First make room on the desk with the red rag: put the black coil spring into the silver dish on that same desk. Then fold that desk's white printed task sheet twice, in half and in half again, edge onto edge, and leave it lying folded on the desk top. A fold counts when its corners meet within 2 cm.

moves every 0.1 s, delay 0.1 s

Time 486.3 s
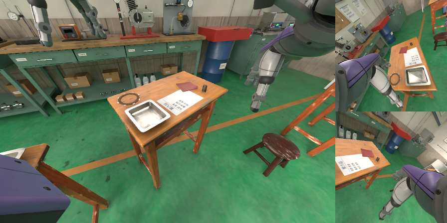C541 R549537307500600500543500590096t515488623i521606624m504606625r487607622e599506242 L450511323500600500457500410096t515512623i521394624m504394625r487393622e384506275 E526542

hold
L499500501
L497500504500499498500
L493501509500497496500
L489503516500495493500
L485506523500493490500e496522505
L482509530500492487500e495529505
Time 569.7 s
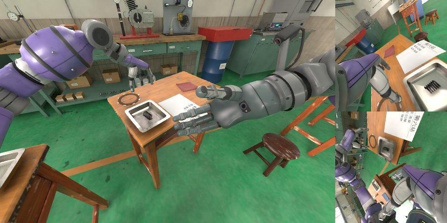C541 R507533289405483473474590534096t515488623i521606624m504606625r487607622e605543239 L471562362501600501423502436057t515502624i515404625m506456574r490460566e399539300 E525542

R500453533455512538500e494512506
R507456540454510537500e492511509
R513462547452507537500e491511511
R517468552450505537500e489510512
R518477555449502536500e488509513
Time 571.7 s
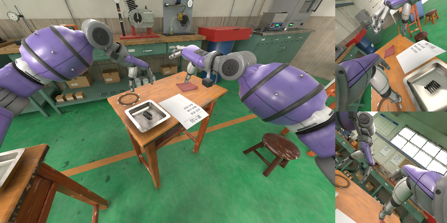C541 R511547366467575558447435554096t515488623i521606624m504606625r487607622e578548265 L471562362501600501423502436057t515502624i515404625m506456574r490460566e399539300 E525542

R506522493478501487500e490484509
R507518490479502487500e490484508
R507515488481502488500e490486507
R508512487482502490500e491487506
R508510487483502491500e492488504
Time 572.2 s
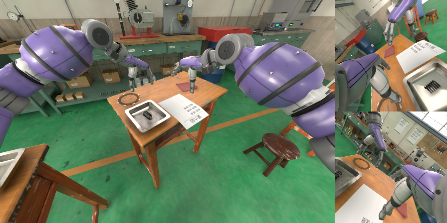C541 R515558360487596526438472573096t515488623i521606624m504606625r487607622e573541269 L471562362501600501423502436057t515502624i515404625m506456574r490460566e399539300 E525542

R508508487485502492500e492489505
R507505487487501493500e493490504
R506503488489501493500e494492503
R505502490491501494500
R504501491493501496500
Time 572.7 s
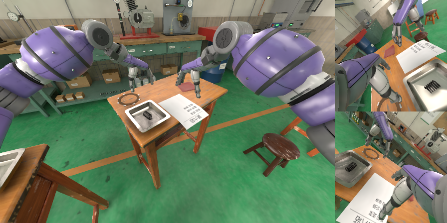C541 R520561353500600502438499579096t515488623i521606624m504606625r487607622e570535272 L471562362501600501423502436057t515502624i515404625m506456574r490460566e399538300 E525542

R504501494494501497500
R503501496496500498500
R501500498
R500500499499500499500
hold
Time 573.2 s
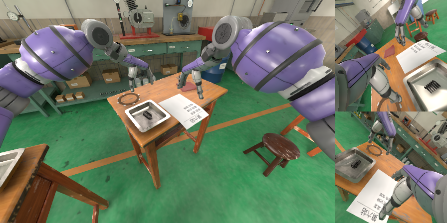C541 R521562350504600495439507579096t515488623i521606624m504606625r487607622e568533272 L471562362501600501423502436057t515502624i515404625m506456574r490460566e399539300 E525542

R500500500500500500500
hold
hold
Ri499500500m500487500r500495501
Ri496500500m500461491r500472499
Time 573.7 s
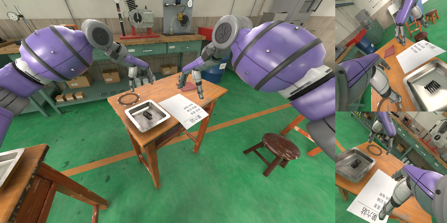C541 R521562350504600494439507579096t515488623i521606624m504606625r487607622e568533272 L471562362501600501423502436057t515502624i515404625m506456574r490460566e399539300 E525542

Ri495500500m501444468r501440477
Ri496500500m502455454r502442452
Rm502478461r505468448
Rr502494472
Rr500499491
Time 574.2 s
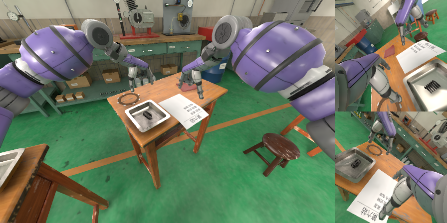C541 R521562350504600494439507579072t515488623i516605624m506544578r490540572e568533272 L471562362501600501423502436057t515502624i515404625m506456574r490460566e399539300 E525542

Rm500500498r500500496
R499501500t500504501i499491501
R499504501t500510501i499485501
R498506502t500511501i500485501
R498507503t500513500i500487500
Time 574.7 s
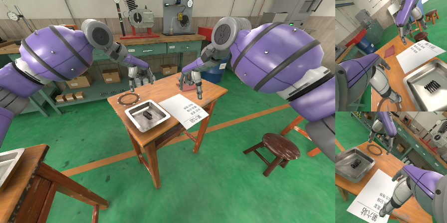C541 R521563350504600494439507579059t515495624i515593625m506544574r490540566e568533272 L471562362501600501423502436057t515502624i515404625m506456574r490460566e399539300 E525542

R497508503t500512500i500487500
R497509503t500512500i500488500
R497509503t500513500i500488500
R497510503t500511500i500489500
R497510504t500510500i500495500
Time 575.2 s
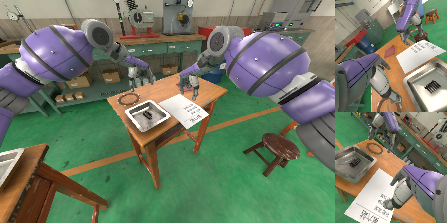C541 R519567352504600494439507579030t515514624i515574625m506544574r490540566e566535273 L471562362501600501423502436057t515502624i515404625m506456574r490460566e399539300 E525542

R497511504t500509500i500496500
R497511504t500504499i500493499
R496511504t500499500i500499500
R497510504t500502500
R497509503t500511498i501491498m500500499r500500499
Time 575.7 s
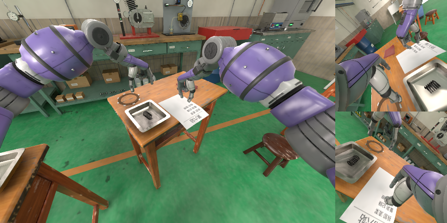C541 R518573354504600494439507579019t515522624i515567625m506544574r490540566e564538274 L471562362501600501423502436057t515502624i515404625m506456574r490460566e399539300 E525542

R497509503t500501500i500501500m499500500r500500501e497499501
R497508503t500500501m500500501r500500501e498497501
R498507503t500497501m500500501e498497501
R498508502e498499501
R498507502e498498501
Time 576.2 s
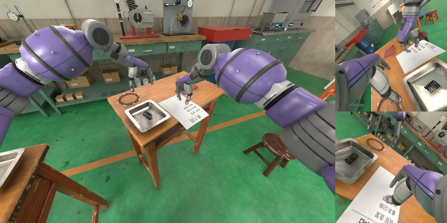C541 R516577355504600494439507579016t515525624i516568625m506544575r490540567e562538274 L471562362501600501423502436057t515502624i515404625m506456574r490460566e399539300 E525542

R498506502e499498500
R498505502e499498500
R499504502e498498501
R499503502e499498500
R500502501
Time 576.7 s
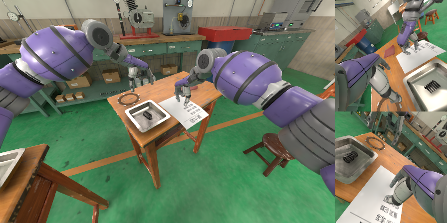C541 R515580356504600494439507579016t515526624i515568625m506544575r490540567e561537275 L471562362501600501423502436057t515502624i515404625m506456574r490460566e399539300 E525542

hold
hold
R500504499
R500509499e502501499
R500510500e502499498
R501507500e501498500
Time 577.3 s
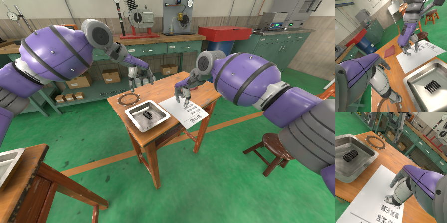C541 R515582356504600494439507579016t515526624i515568625m506544575r490540567e561537275 L471562362501600501423502436057t515502624i515404625m506456574r490460566e399539300 E525542

hold
hold
hold
R500501500
R500502500
R500503500
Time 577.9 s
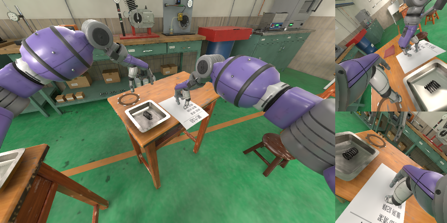C541 R516584356504600494439507579016t515526624i515568625m506544575r490540567e562537275 L471562362501600501423502436057t515502624i515404625m506456574r490460566e399539300 E525542

R500503500
R500503500
R500504500
hold
Ri499501501
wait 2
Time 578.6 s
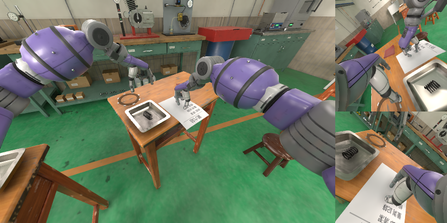C541 R515585357504600495439506579015t515526624i515567625m506543575r490540567e562538275 L471562362501600501423502436057t515502624i515404625m506456574r490460566e399539300 E525542

hold
R503504496499499499500
R505504490499498499500
R508503486499498499500i500501500
R508503485499498499500
R506503489i501498499
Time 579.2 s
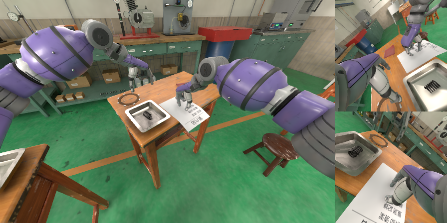C541 R517585353504600495437506578017t515526624i514571626m506544575r490540567e566538273 L471562362501600501423502436057t515502624i515404625m506456574r490460566e399539300 E525542

R503503494498499499500i500497500
Ri500497500
Ri500497500
Ri501496499
R502503497
R504503495
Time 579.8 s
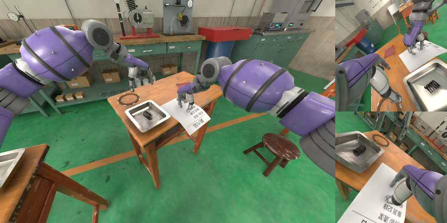C541 R518585351505600495436507577016t515526624i515570626m506543575r490540567e569538272 L471562362501600501423502436057t515502624i515404625m506456574r490460566e399539300 E525542

R507503492500499499500
R509503490i500498500
R509503489500499500500
R509503489
R508504491502499503500
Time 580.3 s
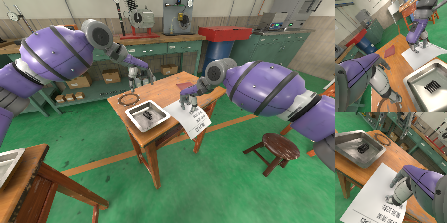C541 R521585347505600495436507576016t515526624i515568625m506543575r490540567e574539269 L471562362501600501423502436057t515502624i515404625m506456574r490460566e399539300 E525542

R507506493508499507500i500498500
R506507494512500511500
R505508495513500512500
R504508496513500512500e521521478
R503508497513500512500
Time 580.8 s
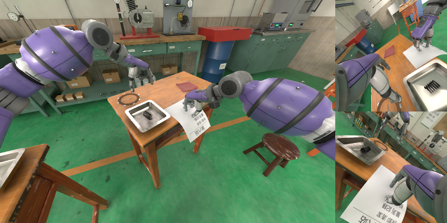C541 R524586344491599511436486575016t515526624i515569625m506543575r490540567e586546260 L471562362501600501423502436057t515502624i515404625m506456574r490460566e399539300 E525542

R503509497513500512500
R503509497513500512500
R502509497513500511500
R502509497514500512500i500497500
R501509498513499511500
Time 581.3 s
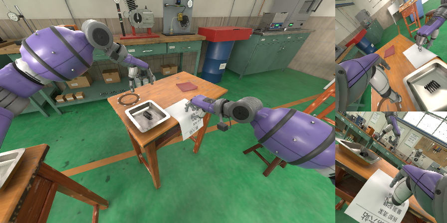C541 R524588344471589535442454568016t515526624i515569626m506543575r490540567e593558249 L471562362501600501423502436057t515502624i515404625m506456574r490460566e399539300 E525542

R501508498512500511500
R500508499510500509500
R500508500509500508500
R500507500506500505500i500496499
Ri500496499
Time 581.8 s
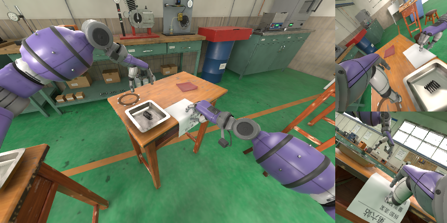C541 R524590344456573552452432555016t515526624i515569626m506543575r490540567e591572241 L471562362501600501423502436057t515502624i515404625m506456574r490460566e399539300 E525542

hold
Ri501494499
hold
R500503500t500504500i501497499
R501503500i501498500
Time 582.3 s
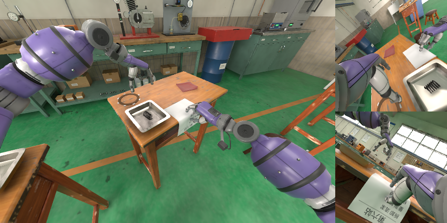C541 R524590344454571554454429554016t515526624i515570626m506543575r490540567e590575239 L471562362501600501423502436057t515502624i515404625m506456574r490460566e399539300 E525542

R501502499t500504500i500499500
R501501499t500504500i500499500
R501500499
R501499499500500500500t500503500
R501498499t500503500e504496500
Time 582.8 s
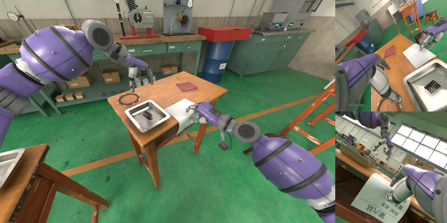C541 R525590343454571553453430554011t515532624i515572626m506543575r490540567e590575239 L471562362501600501423502436057t515502624i515404625m506456574r490460566e399539300 E525542

R501498499t500503500
R501498499t500503500
R501498499t500503500
R501498499t500503500
R501498498t499504500
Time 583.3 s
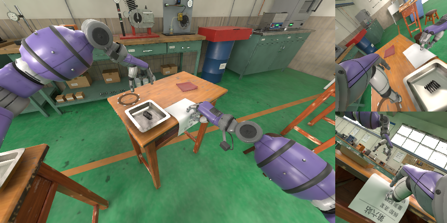C541 R525589343454571553454430554007t516536624i515571626m506543575r490540567e591573239 L471562362501600501423502436057t515502624i515404625m506456574r490460566e399539300 E525542

R501498498
R501498499t500504500
R501498499t500504500
R501499499t500504500
R502499499t500505500
